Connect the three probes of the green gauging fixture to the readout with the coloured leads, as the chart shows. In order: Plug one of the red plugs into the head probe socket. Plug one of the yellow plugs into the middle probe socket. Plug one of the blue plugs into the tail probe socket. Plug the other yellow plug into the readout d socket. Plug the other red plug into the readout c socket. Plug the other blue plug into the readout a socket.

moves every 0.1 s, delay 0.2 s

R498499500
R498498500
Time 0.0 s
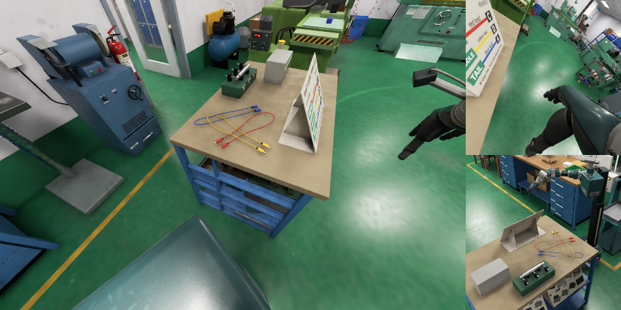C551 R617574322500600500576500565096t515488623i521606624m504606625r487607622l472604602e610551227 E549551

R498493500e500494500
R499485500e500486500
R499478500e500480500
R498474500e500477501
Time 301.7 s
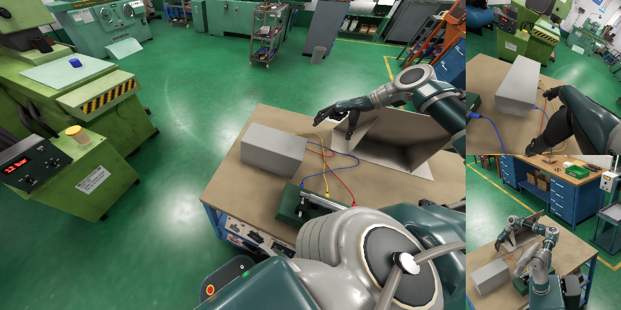C552 R592598359487598484424500565096t515488623i524606624m506606625r490540566l479539560e617557271 E470552

hold
hold
hold
hold
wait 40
done
